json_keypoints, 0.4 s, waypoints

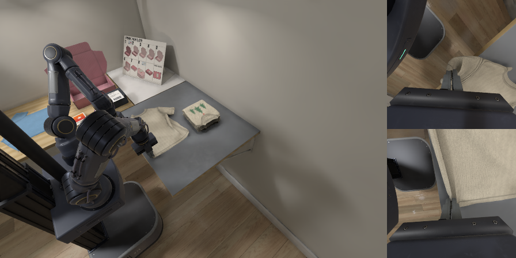R 349 -124 822, 8 0 -100, 100 -1 8, 3. L 296 124 826, 10 2 -100, 76 64 9, 3. Base. Camera 225 -729 1582, 38 57 -73, 79 -61 -7
{"right": {"points": [339.5, -123.8, 941.8, 337.6, -123.7, 821.3, 360.1, -123.8, 823.0]}, "left": {"points": [284.6, 121.3, 945.9, 305.0, 131.1, 827.4, 287.3, 116.3, 825.4]}, "base": [0.0, 0.0, 0.000]}

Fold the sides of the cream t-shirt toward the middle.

{"right": {"points": [331.6, -123.2, 941.0, 330.3, -123.1, 820.5, 351.6, -123.2, 822.2]}, "left": {"points": [266.8, 129.3, 944.9, 287.7, 134.2, 826.4, 270.6, 124.0, 824.7]}, "base": [-0.2, 0.0, 0.000]}
